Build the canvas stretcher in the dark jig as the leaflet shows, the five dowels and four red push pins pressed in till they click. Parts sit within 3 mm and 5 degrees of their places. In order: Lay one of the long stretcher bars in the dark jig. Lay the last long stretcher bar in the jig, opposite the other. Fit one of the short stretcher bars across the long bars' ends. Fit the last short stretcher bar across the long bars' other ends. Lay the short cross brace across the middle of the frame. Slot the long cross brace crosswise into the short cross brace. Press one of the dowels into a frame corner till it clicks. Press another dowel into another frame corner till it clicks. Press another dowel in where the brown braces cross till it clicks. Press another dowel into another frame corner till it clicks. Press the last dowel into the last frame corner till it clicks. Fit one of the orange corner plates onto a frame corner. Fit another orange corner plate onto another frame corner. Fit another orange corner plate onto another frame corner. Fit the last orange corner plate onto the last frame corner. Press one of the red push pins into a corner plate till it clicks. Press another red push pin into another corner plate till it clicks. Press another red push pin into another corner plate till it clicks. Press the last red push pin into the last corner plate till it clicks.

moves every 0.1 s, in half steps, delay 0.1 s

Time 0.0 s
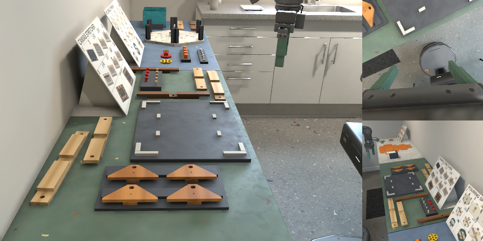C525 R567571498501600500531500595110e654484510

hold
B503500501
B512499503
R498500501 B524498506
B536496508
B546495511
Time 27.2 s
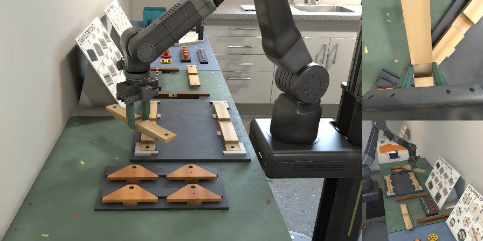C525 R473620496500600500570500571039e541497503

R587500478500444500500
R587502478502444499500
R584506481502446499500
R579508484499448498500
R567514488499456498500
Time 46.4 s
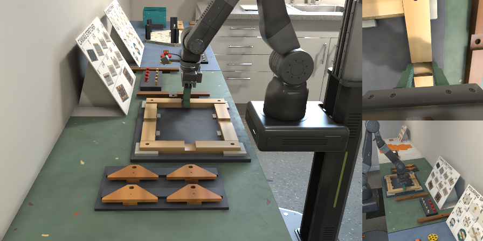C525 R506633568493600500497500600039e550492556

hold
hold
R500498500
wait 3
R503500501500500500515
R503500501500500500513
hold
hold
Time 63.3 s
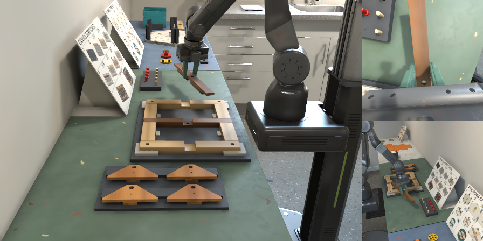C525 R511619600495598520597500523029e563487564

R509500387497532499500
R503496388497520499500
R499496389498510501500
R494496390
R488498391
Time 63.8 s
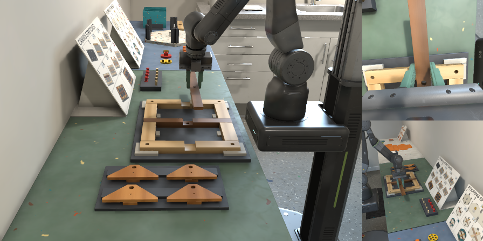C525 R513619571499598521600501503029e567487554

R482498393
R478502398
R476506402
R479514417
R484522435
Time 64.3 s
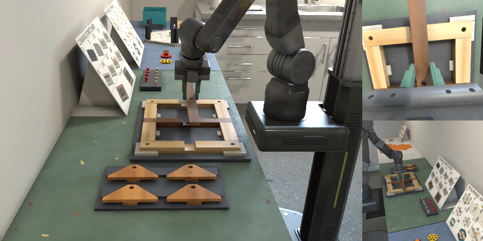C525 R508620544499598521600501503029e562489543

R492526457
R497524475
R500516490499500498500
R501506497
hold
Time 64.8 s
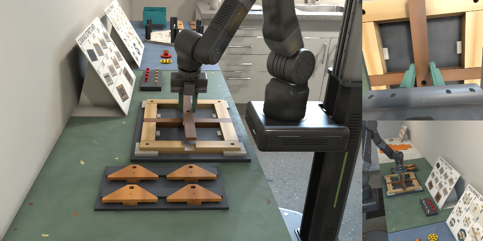C525 R506626536500598520600500503029e557492538

hold
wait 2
R499500503
hold
R499500503
hold
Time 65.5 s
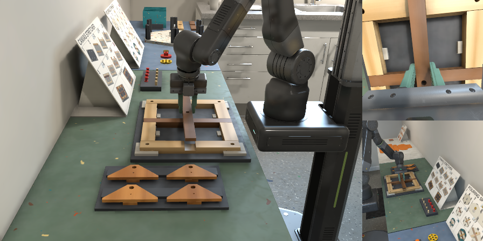C525 R506626536500598520600500502029e557492538

hold
R504510499
R506520498
R504522499
R503520501
R501516502
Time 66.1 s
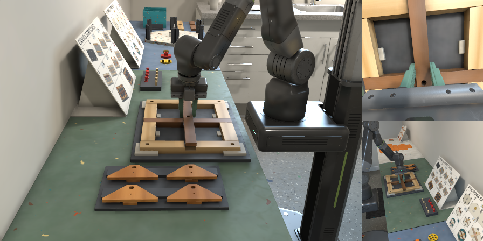C525 R507630536500598520600499502029e553494535

R501512502
R504508502
R504504502
hold
hold
R502494503
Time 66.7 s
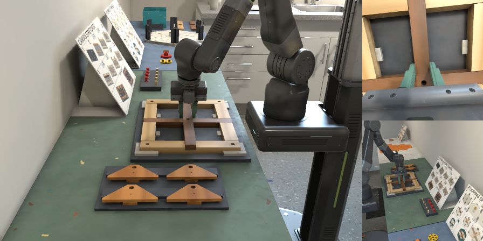C525 R507632536500598519600500502029e552495535

R501488504
hold
R501500502
R501508502
R501512502
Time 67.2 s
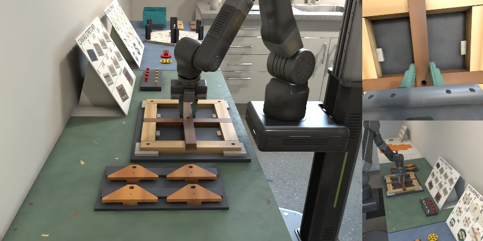C525 R507631536500598520600500503029e553494535

R503508501
hold
R501500502498500501500
hold
hold
R501500502497500499514
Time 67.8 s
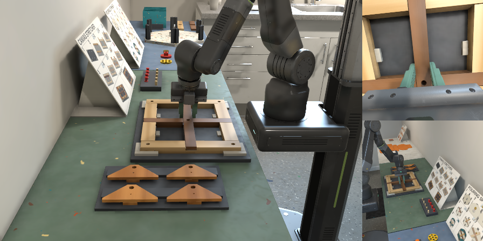C525 R507633537499598521600500503029e551495534

R501500502497500499513
hold
hold
R502496499
R500472500
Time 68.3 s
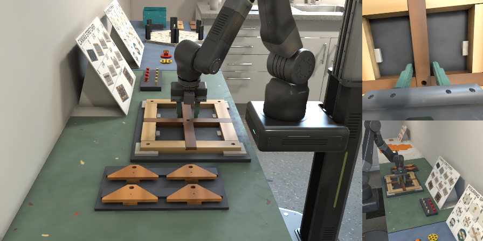C525 R507633537500598520600500503042e552495534

R496448508500496500500
R490442541498484501500
R481452574496472501500
R474468596494464499500
R470484601496458498486
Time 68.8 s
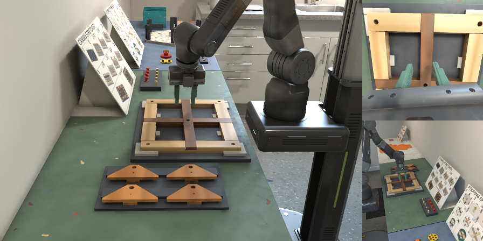C525 R504621547497598517599500517042e560490543

R471494605496458498500
R474498606496458498500
R472502604497458499500
R471504603497458499500
R472502604498458497500
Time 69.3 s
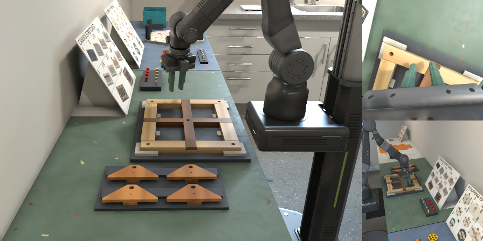C525 R495620577493599510583501556028e556490559

R475500608498458497500
R471500610498458497500
R470500611498458497500
R469500607498458494500
R471500603498458494500
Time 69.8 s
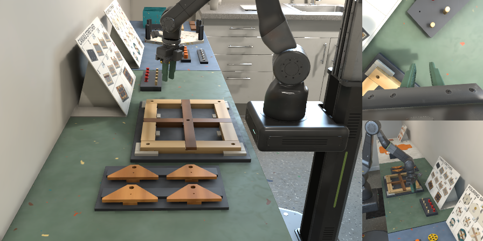C525 R489620603493600504559501581028e549493570

R474502603499458496500
R476500606499458496500
R478498605499458496500
R477498604499458496500
R477500596499460496500
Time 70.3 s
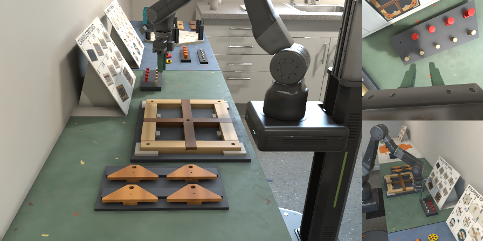C525 R482620631497600500524500597028e540500585

R478500588502466496500
R485498569502474496500
R490494548501480497500
R495496525
hold
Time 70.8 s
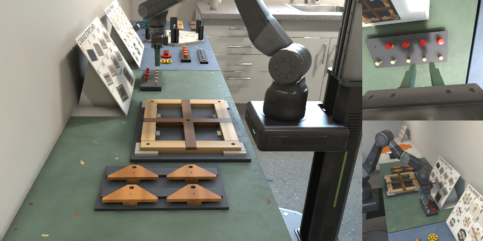C525 R477620650501600499498501600028e533509597

hold
hold
hold
hold
R501496494
hold
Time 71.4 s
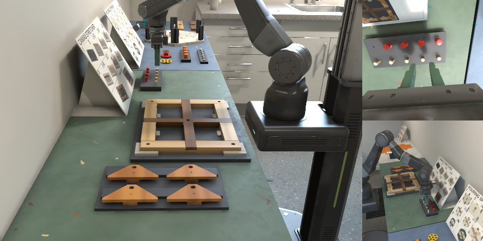C525 R477620650501600500498500600028e533509598

R502498496
hold
hold
R502516499
R501534502
R501540502500498500500
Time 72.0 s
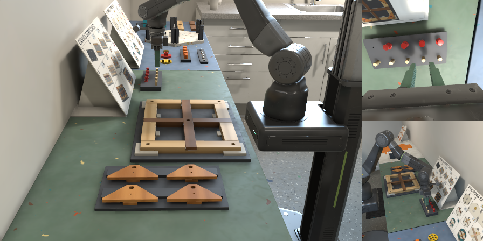C525 R477624650501600500498500600028e531511599

R500534500
R502526499
R502516499
R502506499
hold
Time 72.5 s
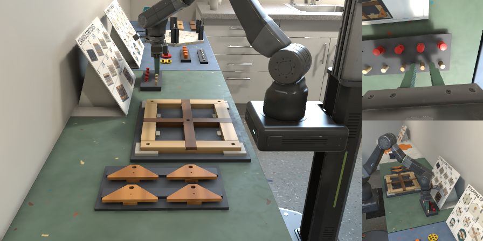C525 R477630650501600500497500600028e529514600

hold
R503498498501500502472
hold
hold
hold
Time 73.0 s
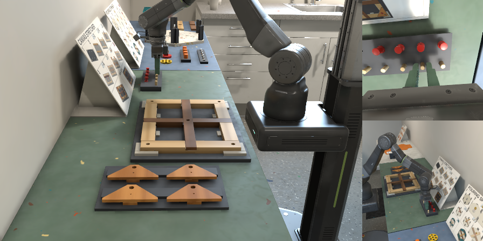C525 R477630650500600500497500600009e529513600

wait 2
R500482500
R498450501
R511432485
R536434453
R555450425
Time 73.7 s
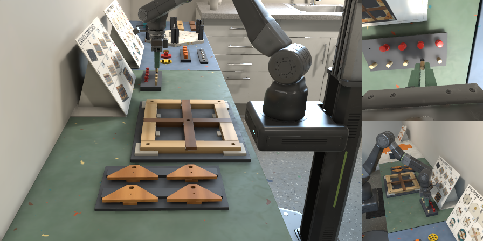C525 R477622650500600500497500600008e532510598

R562472411
R565490408
R568500409
R571502409499502498500
R573498405
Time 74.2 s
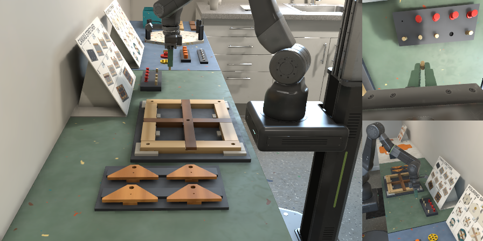C525 R495616625500600501497499600008e550494581

R571498402
R566502403
R564502407
R567496410
R569494411
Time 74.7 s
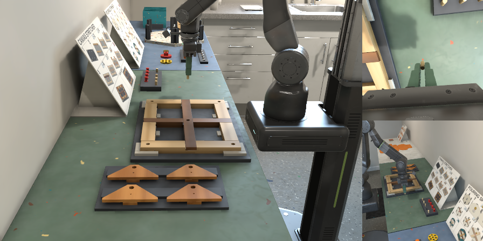C525 R513616600501600501498499600008e566487568

R568494409
R565498411
R561504416
R555510425
R546514436
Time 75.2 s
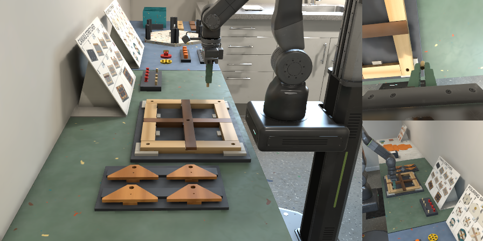C525 R530616577500600501498499600008e584483561

R534518454
R519520472
R510516486
R504508495
hold
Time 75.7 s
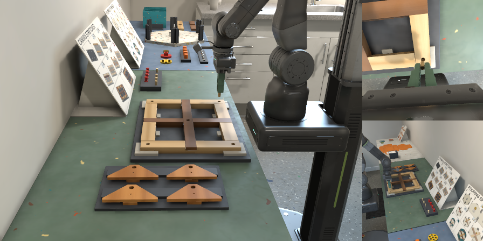C525 R537620569501600500498500600008e585483560

hold
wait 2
R498502501
hold
R497500499
hold
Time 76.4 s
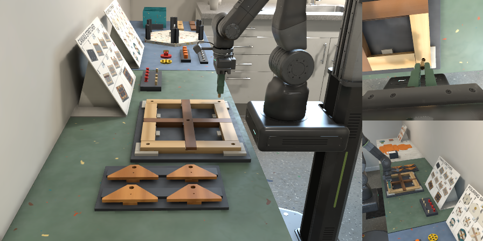C525 R536621569501600500498500600008e584483560

R500500500
hold
R501506502
R502518503
R501524502
R500520500
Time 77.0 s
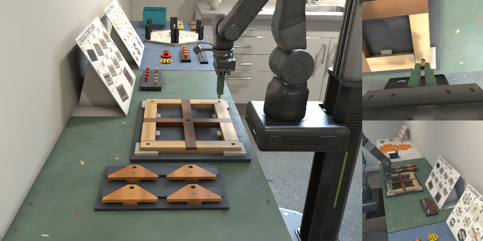C525 R537622569501600500498500600008e581484559

R500516500
R501516502
R501514502
R500514500
R500506500
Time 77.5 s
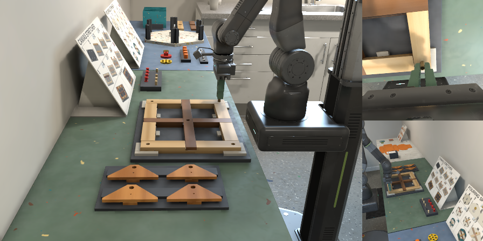C525 R537627569500600500498500600008e575485558

hold
hold
hold
R500500500500500500515
R500500500500500500506
hold
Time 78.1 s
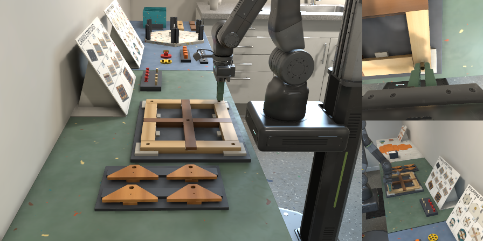C525 R537627569501600500498500600008e574485558

hold
hold
hold
R500496500
R499484498
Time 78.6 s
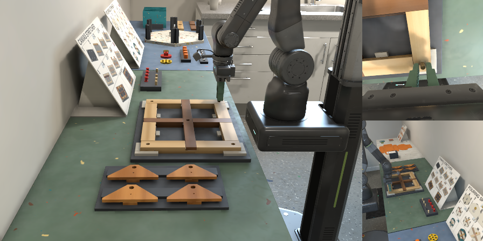C525 R537627569501600500498500600014e574485558

R497474499
R499480498
hold
hold
R500500500500500500485
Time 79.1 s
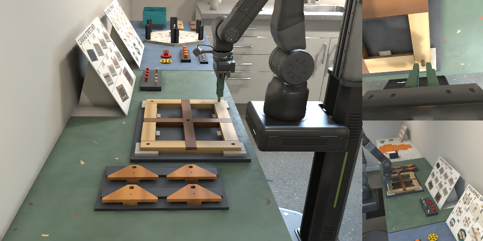C525 R536624569501600500498500600014e580484559

hold
hold
hold
hold
R500508500
R503516501
